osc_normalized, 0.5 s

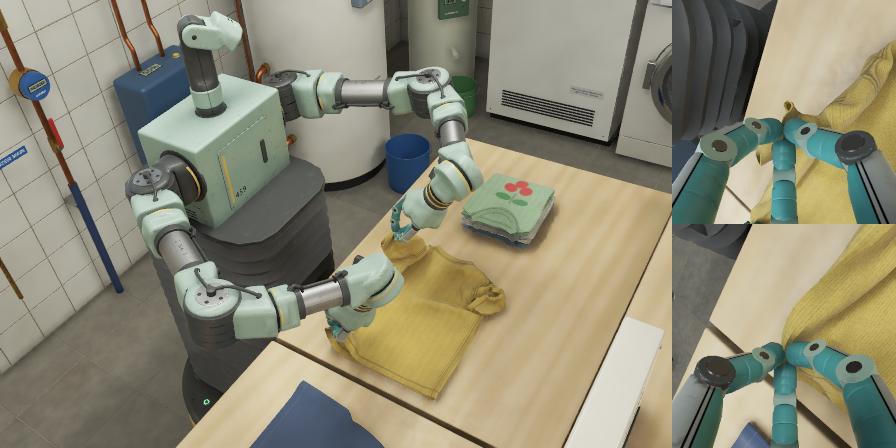R 425 -160 860, -50 7 -86, 86 2 -50, 3, tips 0 -8 148, 9 5 147, -8 6 147. L 437 83 927, -57 0 -82, 54 76 -37, 3, tips 0 9 147, 7 -5 148, -9 -5 147. Base. Camera 1004 -841 1900, -47 59 -65, 82 56 -9

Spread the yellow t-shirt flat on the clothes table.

[0.014, 0.002, 0.002, -0.007, -0.010, 0.000, 1.00, 0.000, 0.000, 0.000, 0.000, 0.000, 0.000, 0.000, 0.000, 0.000, 0.008, -0.005, -0.021, -0.011, 0.008, 0.001, 1.00, 0.000, 0.000, 0.000, 0.000, 0.000, 0.000, 0.000, 0.000, 0.000, 0.000, 0.000, 0.000]
